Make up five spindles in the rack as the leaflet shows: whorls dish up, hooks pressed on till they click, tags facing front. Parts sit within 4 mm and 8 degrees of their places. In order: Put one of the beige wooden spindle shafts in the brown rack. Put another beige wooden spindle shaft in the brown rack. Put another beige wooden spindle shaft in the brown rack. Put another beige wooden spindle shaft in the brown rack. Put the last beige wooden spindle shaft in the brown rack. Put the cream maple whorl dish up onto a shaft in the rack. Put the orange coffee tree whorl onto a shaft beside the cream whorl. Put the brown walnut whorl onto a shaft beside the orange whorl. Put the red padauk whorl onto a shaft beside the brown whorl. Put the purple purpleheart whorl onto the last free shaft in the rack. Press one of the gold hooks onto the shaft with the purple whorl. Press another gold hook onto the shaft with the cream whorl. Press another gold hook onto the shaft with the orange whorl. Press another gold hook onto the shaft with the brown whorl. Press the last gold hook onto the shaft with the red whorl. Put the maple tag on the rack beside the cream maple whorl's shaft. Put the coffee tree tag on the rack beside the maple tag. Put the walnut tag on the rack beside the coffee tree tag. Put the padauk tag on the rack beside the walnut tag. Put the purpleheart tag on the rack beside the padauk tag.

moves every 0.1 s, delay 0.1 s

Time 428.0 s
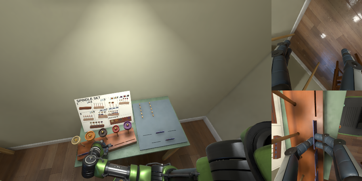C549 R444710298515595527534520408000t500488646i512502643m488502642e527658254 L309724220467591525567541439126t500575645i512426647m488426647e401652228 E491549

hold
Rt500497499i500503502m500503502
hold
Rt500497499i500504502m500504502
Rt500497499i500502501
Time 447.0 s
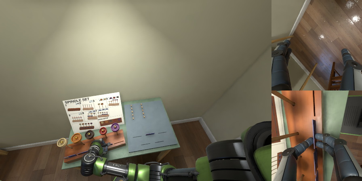C549 R446708301516595526533520408003t500484645i512505644m488505644e529656256 L313723223467591525567541439126t500575645i512426647m488426647e404651230 E491549

Rt500494501
hold
Rt500497500
hold
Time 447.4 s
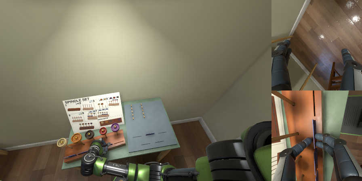C549 R446708301516595526533520408010t500477646i512504644m488504644e529656256 L313723223467591525567541439126t500575645i512426647m488426647e404651230 E491549

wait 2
R501498500
R501497500
R501494499501500500500
R501491499502500501500
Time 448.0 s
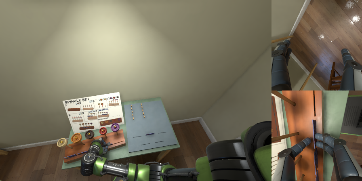C549 R446708302516595526533520408011t500476645i512504644m488504644e529656256 L313723223467591525567541439126t500575645i512426647m488426647e404651230 E491549

R501489498504500501500
R503488497504500502500
R504488495504500501500
R506488494504500501500
